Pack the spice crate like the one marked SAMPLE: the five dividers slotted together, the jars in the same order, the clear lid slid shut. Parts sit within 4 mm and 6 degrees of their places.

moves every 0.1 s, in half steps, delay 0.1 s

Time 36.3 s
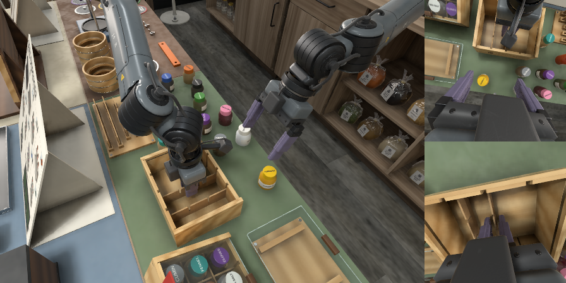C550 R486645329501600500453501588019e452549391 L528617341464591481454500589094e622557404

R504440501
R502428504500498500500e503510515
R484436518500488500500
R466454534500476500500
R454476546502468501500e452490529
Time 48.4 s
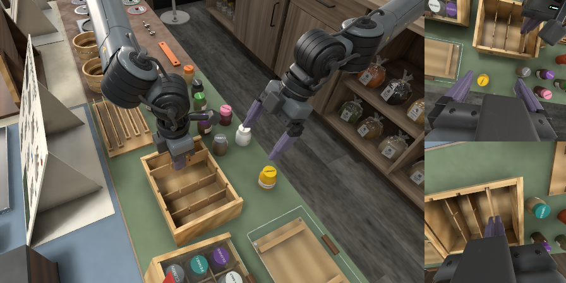C550 R480635340502600500453501588002e440548399 L528617341464591481454500589094e622557404

R500510500
R500512500
R500512500
R502512501
R502510501
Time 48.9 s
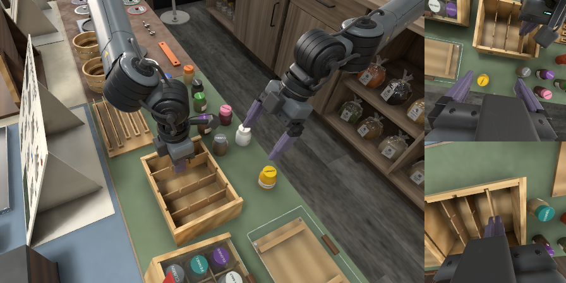C550 R480638340502600500453501588002e441548399 L528617341464591481454500589094e622557404

R500510500
R500510500
R500510500
R500510500
R500512500
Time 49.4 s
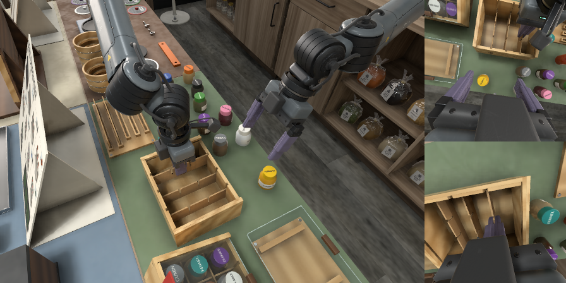C550 R480641340502600500453501588002e441549399 L528617341464591481454500589094e622557404

R500512500
R500510500
R500508500
R500506500
R500506500
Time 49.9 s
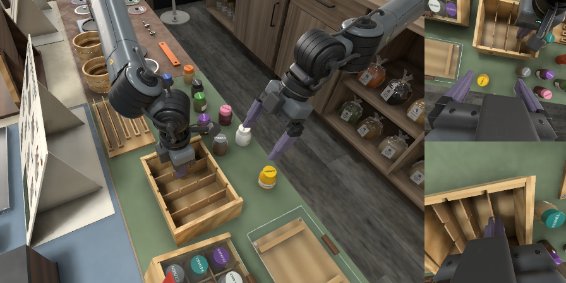C550 R480644340502600500453501588002e442549399 L528617341464591481454500589094e622557404

R500504500
R500504500
R502504501
R502504501
R500504500
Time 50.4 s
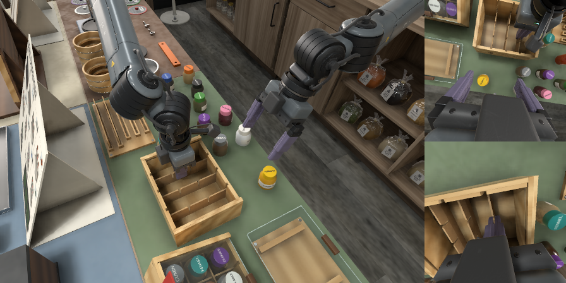C550 R480645340502600500453501588002e443549399 L528617341464591481454500589094e622557404

hold
R500500500
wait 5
R500500500500500500517
hold
hold
hold
hold
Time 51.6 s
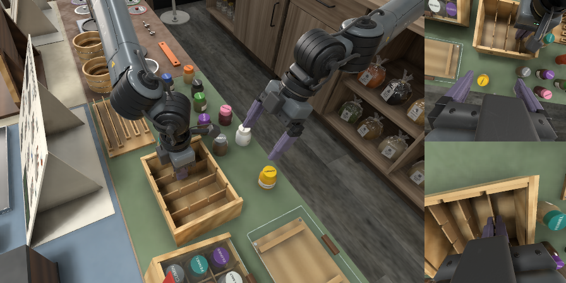C550 R480645340502600500453501588015e443549399 L528617341464591481454500589094e622557404

hold
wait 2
R500482500
R500460500
R500442500e500506513
R496430505
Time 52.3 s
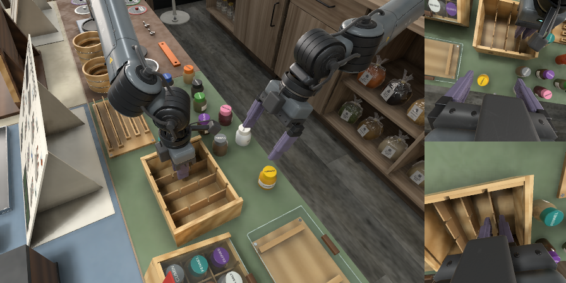C550 R480641340502600499453501588019e442549400 L528617341464591481454500589094e622557404

R485434516502490501500
R468448525502478501500
R460470532502470501500
R457492540502466501500e452478529
R456500544500464500500
